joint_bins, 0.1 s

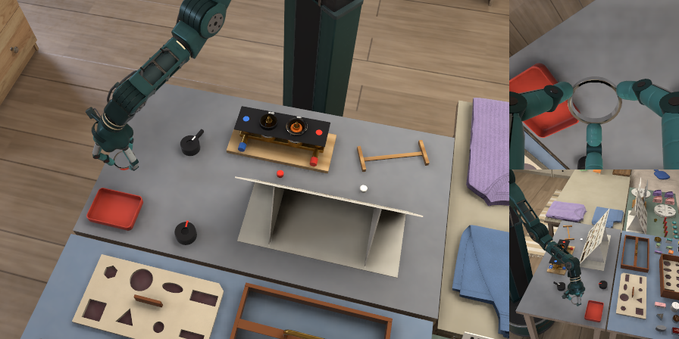R joints -10 39 42 -27 -48 -136, 633 55 101, 0 0 -100, -93 38 0, 54, tips 0 -34 152, 31 18 152, -30 18 152. Torso joints 840. Base. Camera 807 928 1321, -30 -43 -85, -79 61 -3

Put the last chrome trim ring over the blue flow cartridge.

127 123 139 129 123 127 67 128 128 128 128 128 128 128 128 128 128 128 128 128
